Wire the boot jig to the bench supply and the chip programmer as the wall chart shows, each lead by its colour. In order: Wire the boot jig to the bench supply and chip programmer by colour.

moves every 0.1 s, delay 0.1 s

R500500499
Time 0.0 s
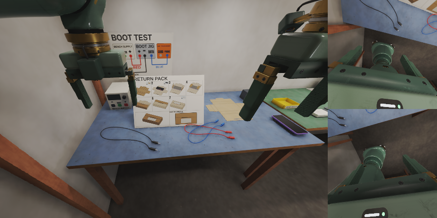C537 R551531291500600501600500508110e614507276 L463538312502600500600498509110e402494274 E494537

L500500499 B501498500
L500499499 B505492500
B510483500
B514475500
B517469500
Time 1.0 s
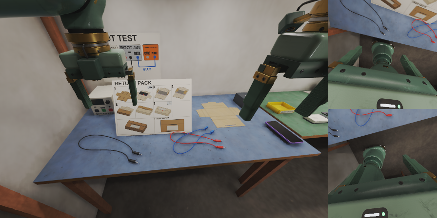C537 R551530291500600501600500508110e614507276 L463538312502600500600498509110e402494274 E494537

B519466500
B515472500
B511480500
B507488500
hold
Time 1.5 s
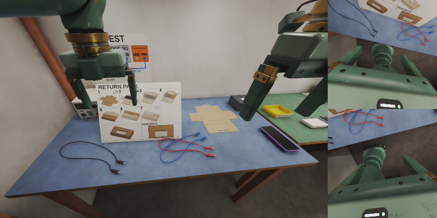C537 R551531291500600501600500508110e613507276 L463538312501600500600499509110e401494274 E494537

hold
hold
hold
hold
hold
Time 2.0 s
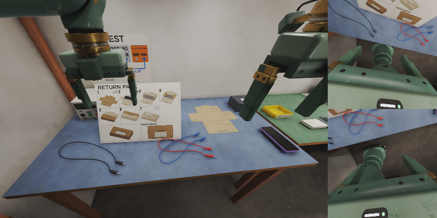C537 R551530291500600501600500508110e614507276 L463538312501600500600499509110e402494274 E494537

hold
R500498499 L500498499
R500494499e500492496 L500494499e500495499
R500487498e501484492 L500487498e502486495
R500480497501500500500e500477490 L500479497501500500500e504477491
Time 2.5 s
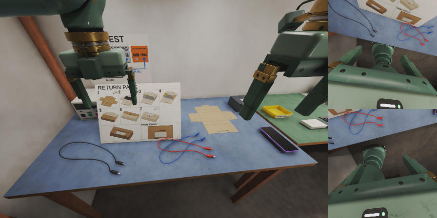C537 R551530291500600501600500508110e614508276 L463538313501600500600499509110e402495274 E494537

R500476497e499475490 L501475497e506473490
R500476499e499475491 L500475499e506474491
R500477500e499476492 L500477500e504477493
R500478500e499477493 L500479500e504479494
R500479499e499477493 L500479500e504477494
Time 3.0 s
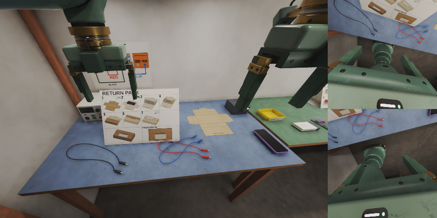C537 R551528296500600501600500508110e612504276 L463536317501600501600498509110e404491275 E494537

R500479499e500477494 L500479499e504477494
R500478500e499476494 L500479499e504477494
R500479500e499477494 L500479500e504478495
R500479500e499477494 L500479500e504479496
R500480500e499478495 L500480500e503480496
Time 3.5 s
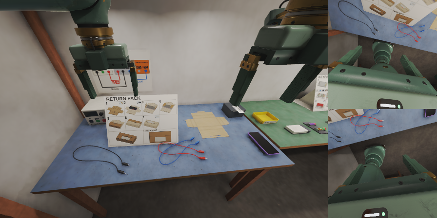C537 R550529301500600501600500508110e611503277 L462536322501600501600498509110e406491276 E494537

R500481500e499478495 L499481500e503480497
R500482501500500500500e500478495 L499482501e503480497
R500484501e500480496 L500485501500500500500e503481498
R500491500e500486498 L500491500e502488499
R500497500 L500497500
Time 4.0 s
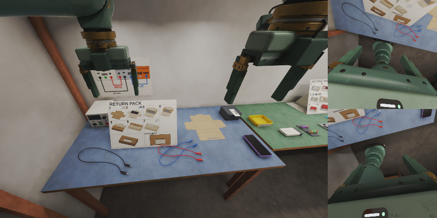C537 R550531305500600501600500508110e611503279 L462539326501600500600499509110e407492279 E494537

hold
hold
L500498499500500500500
R500499499
hold
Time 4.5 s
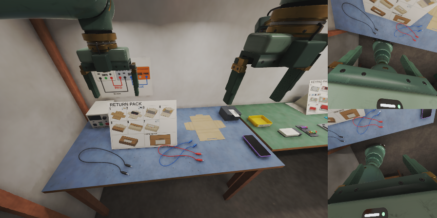C537 R550531305500600501600500508110e611503278 L462539326501600500600499509110e407492279 E494537

B502500501
B506499503
B509499505
B511499507
B514499509
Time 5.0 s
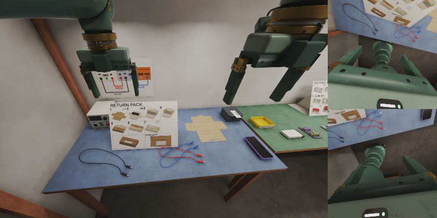C537 R550531305500600501600500508110e611503278 L462539326501600500600499509110e407492279 E494537

B517499510
B520499512
L500500501 B522499513
B523499514
B525499515
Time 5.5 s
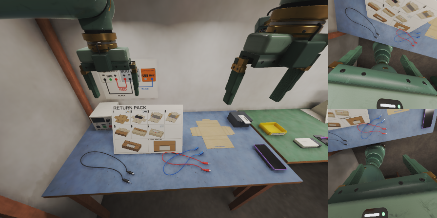C537 R550531305500600501600500508110e611503278 L462539326501600500600499509110e407492279 E494537

B527498516
B528498517
B528499517
B529499517
B529498517
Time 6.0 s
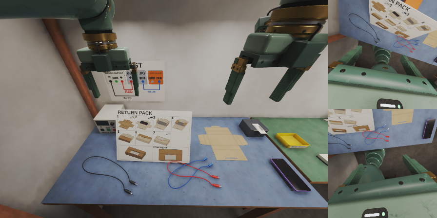C537 R550531305500600501600500508110e611503276 L462539326501600500600499509110e408492278 E494537

B528498517
B527499516
B526499515
B524498515
B523498514
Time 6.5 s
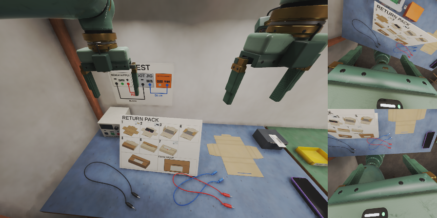C537 R550531305500600501600500508110e611503278 L462539326501600500600498509110e408492279 E494537

B521499512
B518499511
B515499510
B512499508
B510500505
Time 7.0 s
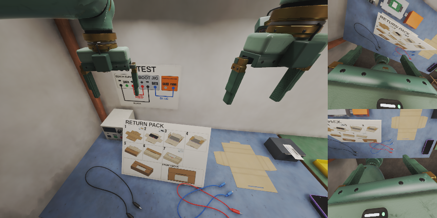C537 R550531305500600501600500508110e611503278 L462539326501600500600499509110e407492279 E494537

B507500503
B503500502
hold
hold
hold
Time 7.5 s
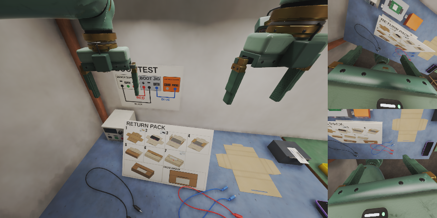C537 R550531305500600501600500508110e611503278 L462539326501600500600499509110e407492279 E494537

hold
hold
hold
hold
E496510
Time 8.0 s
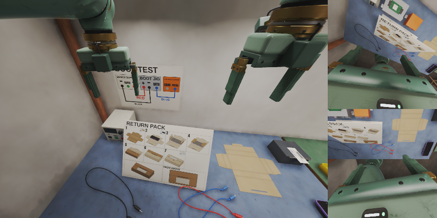C537 R550531305500600501600500508110e611503278 L462539326501600500600499509110e407492279 E494537

E487533
E477559
E472572
E476561
hold
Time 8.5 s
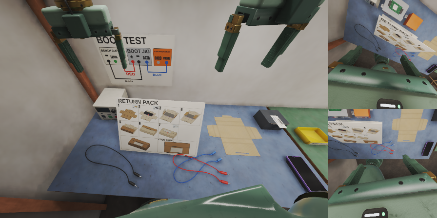C552 R542526314500600501598500519110e605498294 L452534326501600500598499519110e403487273 E488552

hold
hold
hold
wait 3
R498501501500502499500
R497503502499504499500
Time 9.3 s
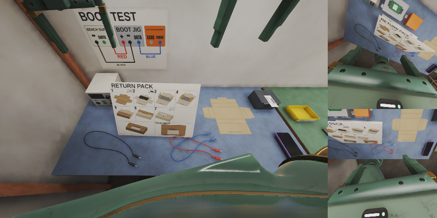C555 R540525316500600501598500521110e603497298 L450533326501600500598499521110e402486272 E487555

R495505504498506499500
R493507505498508498493
R491509507498511497500
R490511508498513496500
R489511508497514496500
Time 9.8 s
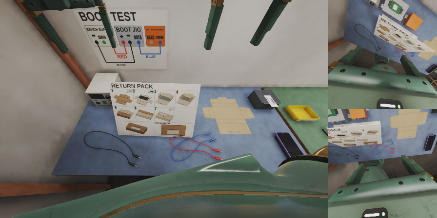C555 R536529319504600497600496505103e598497302 L450533326501600500598499521110e402486272 E487555

R488511508497514497493
R489511508497513497500
R489512508498513497500
R489512508498514497500
R490511508497514497493
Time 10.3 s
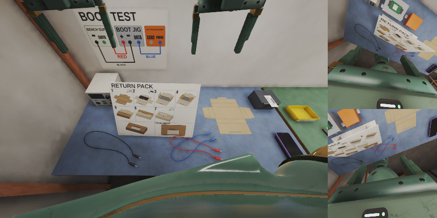C555 R530535324509599490597489480096e591499308 L450533326501600500598499521110e402486272 E487555

R490511508497513496500
R489512508497513496500
R488511508497514497500
R488510508498514497493
R489510508498513497500
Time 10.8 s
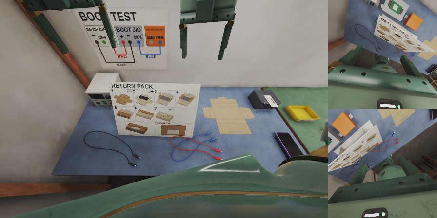C555 R524541328512597481588481457082e583502314 L450533326501600500598499521110e402486272 E487555

R489512508497513497500
R489512508497513497500
R489511509497514496494
R489511509498514496500
R488511508498513497500
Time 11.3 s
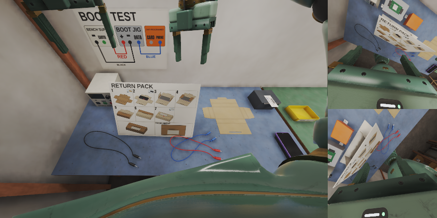C555 R519547333513595473575473439076e576505317 L450533326501600500598499521110e402486272 E487555

R487512508497513497500
R487511508497513497493
R488511507498514496500
R489511507498514496500
R489512507497513497500
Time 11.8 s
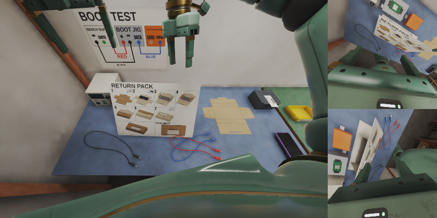C555 R511554338511593464553464423069e566511321 L450533326501600500598499521110e402486272 E487555

R488512507497513497493
R487511508498514497500
R487511508498514497500
R487510508497513497500
R488510508497513496493
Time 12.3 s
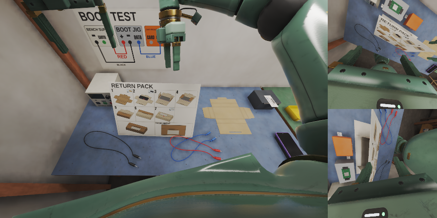C555 R504560342507590457529457415062e558516323 L450533326501600500598499521110e402486272 E487555

R488510509498514496500
R487511509498514497500
R487512508498513497500
R487513508497512497491
R485516506498510498500
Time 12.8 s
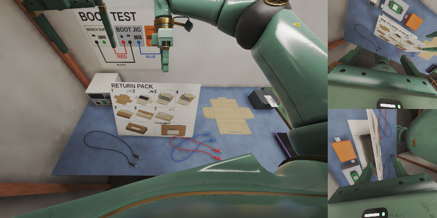C555 R497566347501587451504451413046e548522324 L450533326501600500598499521110e402486272 E487555

R484520503499507498494
R484521501500504499500
R485520500
R488516500
R491511500
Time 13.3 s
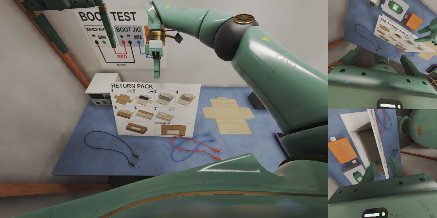C555 R490576348499586449495449414040e540528323 L450533326501600500598499521110e402486272 E487555

R495506500
hold
hold
hold
hold
hold
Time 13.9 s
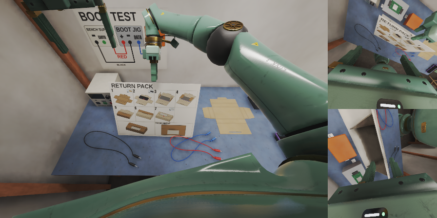C555 R487579349498586449495449414040e536530323 L450533326501600500598499521110e402486272 E487555

R500499499
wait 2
R500501498
R500504496
R500507494
R500510492e509511503
R500513490
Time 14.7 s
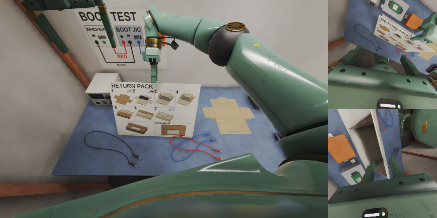C555 R487581347499586449495449414040e540532324 L450533326501600500598499521110e402486272 E487555

R499515488501499500500
R500514489
R500511490
R500508493
R499505495
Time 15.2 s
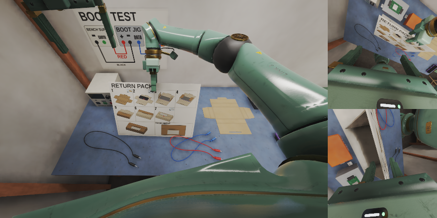C555 R487589342499587450496450414040e544538324 L450533326501600500598499521110e402486272 E487555

R500503497
hold
hold
R500499500500500500460
hold
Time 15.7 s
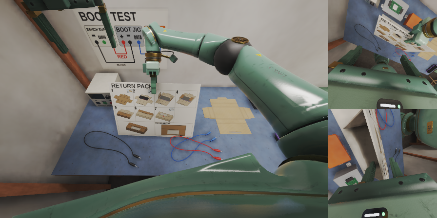C555 R487590341499586450496450414040e545538324 L450533326501600500598499521110e402486272 E487555

hold
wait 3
R500498499
R500497499
R500495500
R500495500
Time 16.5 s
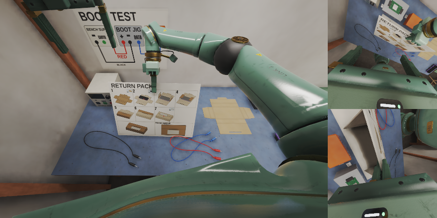C555 R487589341499587450496450413003e545538324 L450533326501600500598499521110e402486272 E487555

hold
R501498499
hold
hold
R500494499
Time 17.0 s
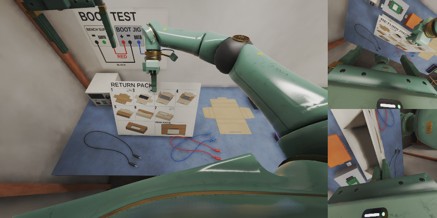C555 R487588341499587450496450413003e545537324 L450533326501600500598499521110e402486272 E487555

R500489499
R500483499
R502480499500501500500
R509483499
R518487499
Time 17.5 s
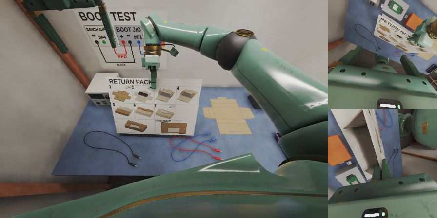C555 R487582341499587451495451413003e547533325 L450533326501600500598499521110e402486272 E487555

R526493500
R531497500
R532498500
R532498500
R532499499499500500500
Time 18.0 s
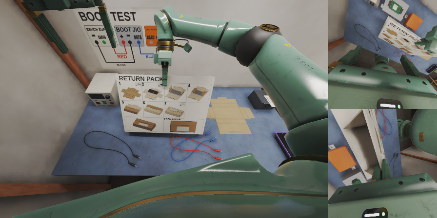C555 R502579341499587451495451413003e563532325 L450533326501600500598499521110e402486272 E487555

R532499498
R532498498
R532498499e527501494
R532499499
R531499499
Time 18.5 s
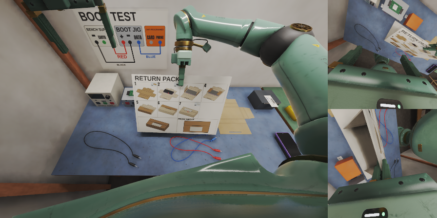C555 R518579341499587451495451413003e575531323 L450533326501600500598498521110e402486272 E487555

R531499499
R531498499
R532498499
R533498499
R533499498
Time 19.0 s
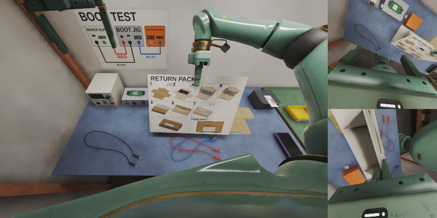C555 R535580340499587450495450413003e588530318 L450533326501600500598498521110e402486272 E487555

R532499498
R532499499
R532498501
R532499500
R532499499
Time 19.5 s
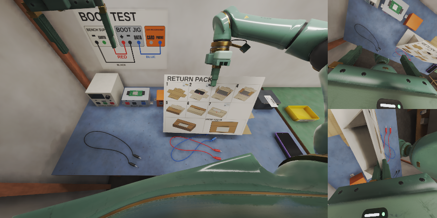C555 R554580340499587450495450413003e601528311 L450533326501600500598499521110e402486272 E487555

R531498499
R530498500
R531498500
R531499500
R529500503500501500500
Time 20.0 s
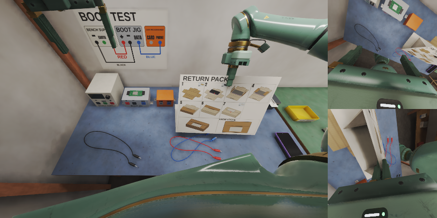C555 R569579340499587450495450414003e607526306 L450533326501600500598499521110e402486272 E487555

R525500508499502500500
R521502515499503500500
R518504521500504500500
R516505524500504499500
R515505524500504499500
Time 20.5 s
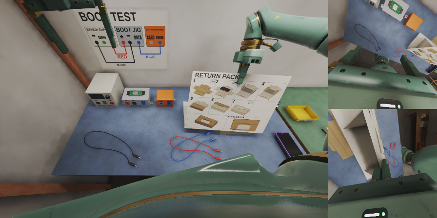C555 R583581347495586450491449414003e605525307 L450533326501600500598499521110e402486272 E487555

R511508519500503499500
R506510512500502499500
R502511505
R500509502500500500500
R500505500
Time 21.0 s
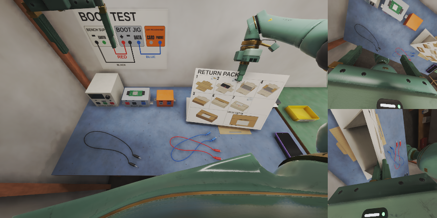C555 R588586355494587450487450414003e600528312 L450533326501600500598499521110e402486272 E487555

R500501499
hold
hold
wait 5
R499500498
R499501498
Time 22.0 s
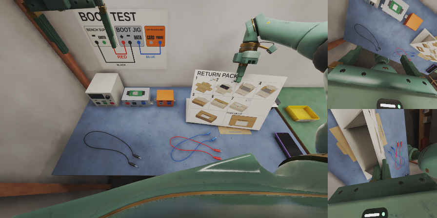C555 R588588355494587450487450414003e600528312 L450533326501600500598499521110e402486272 E487555

R500502499
R500503499
R499503499
R500502499
hold
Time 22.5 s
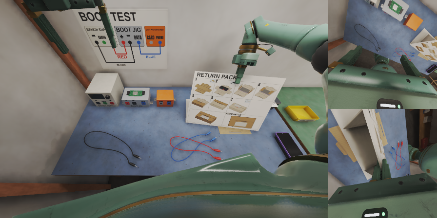C555 R588589355494587450487450414003e600530312 L450533326501600500598499521110e402486272 E487555

hold
hold
R500501499500500500527
hold
hold
hold
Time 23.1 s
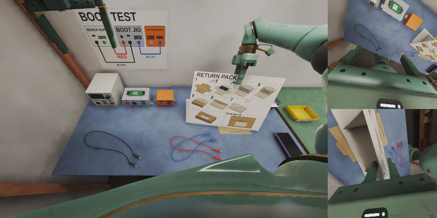C555 R588590355494587450487450414030e600530312 L450533326501600500598499521110e402486272 E487555

R500496501
R500491504
R501486507
R501482510
R501479512
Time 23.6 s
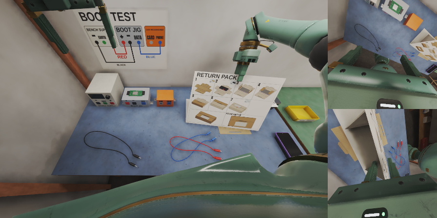C555 R588586357494586450487450414030e598528313 L450533326501600500598499521110e402486272 E487555

R501479512
R501482509
R501486506
R501491504
hold
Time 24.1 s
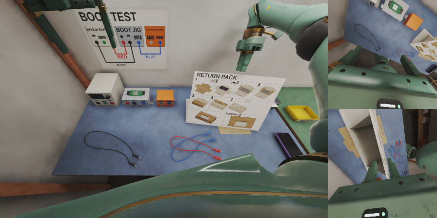C555 R589577362494587450487450414030e589524318 L450533326501600500598499521110e402486272 E487555

hold
hold
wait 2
R500500499
hold
hold
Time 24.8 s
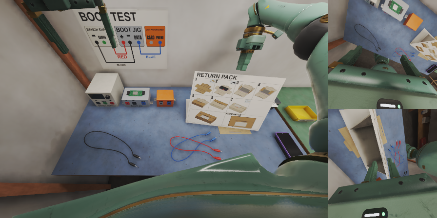C555 R589576362494586450487450414030e588524318 L450533326501600500598499521110e402486272 E487555

hold
R499499495501499500500
R497498490503497501500
R494496485506495501500
R492494480507494502500
R490491475509492502500
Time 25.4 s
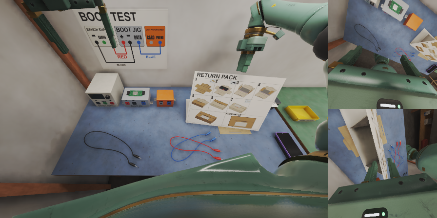C555 R587576358496589455492455411030e601521310 L450533326501600500598499521110e402486272 E487555

R488490471510490502500
R487494469510490502500e534507469
R486499468510490501500e528511473
R485504470509490500500
R485508472508490499500
